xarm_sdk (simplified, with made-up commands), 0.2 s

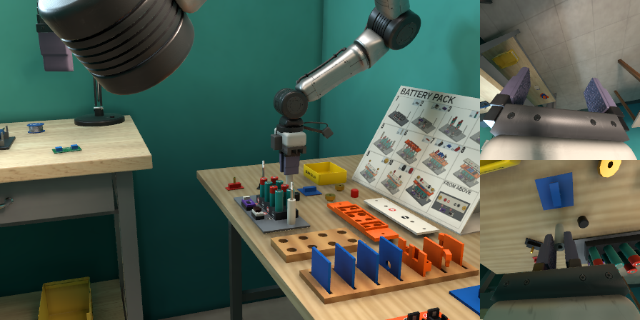R 219 -407 71, 0 0 -100, -51 86 0, 17. L 442 193 394, 0 0 -100, 0 100 0, 94. Base. Camera 56 836 439, 22 -94 -26, -97 -23 -1
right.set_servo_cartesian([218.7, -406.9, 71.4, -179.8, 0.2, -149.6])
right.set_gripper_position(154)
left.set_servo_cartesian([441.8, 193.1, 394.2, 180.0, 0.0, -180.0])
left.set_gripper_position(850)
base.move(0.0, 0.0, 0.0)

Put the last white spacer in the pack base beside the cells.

right.set_servo_cartesian([221.7, -403.8, 117.7, -179.9, 0.1, -149.5])
right.set_gripper_position(81)
left.set_servo_cartesian([441.8, 192.9, 394.2, 180.0, 0.0, -180.0])
